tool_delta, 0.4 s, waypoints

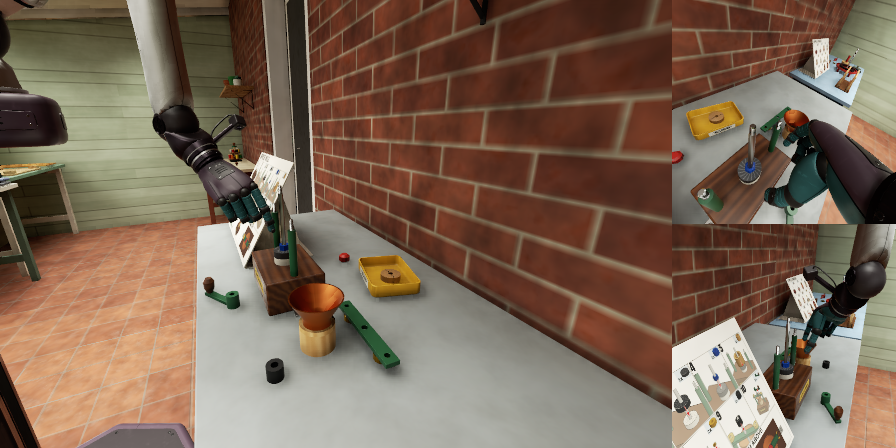R -156 175 569, 28 93 24, 66 0 -75, 46, tips 15 5 125, 16 89 126, 6 43 80, -10 41 66, -21 39 59. Base. Camera 348, 0 31 95, 100 2 0

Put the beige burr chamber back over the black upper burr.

R500500500500500500550t500482498i508517498m501558546r500500499l500500500
